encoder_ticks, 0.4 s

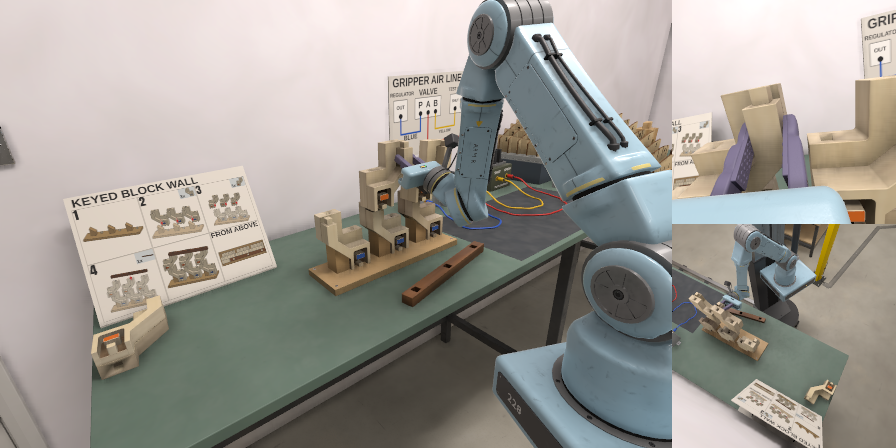R joints 81 37 -4 133 35 -133 -126, 162 -529 276, 33 -85 40, -93 -37 0, 27. Torso joints 498. Camera 479 292 455, -13 -92 -37, -98 17 -8
2972,2469,2008,3565,2446,540,612,27,498

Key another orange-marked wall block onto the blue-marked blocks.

2980,2488,2019,3561,2461,515,621,0,498
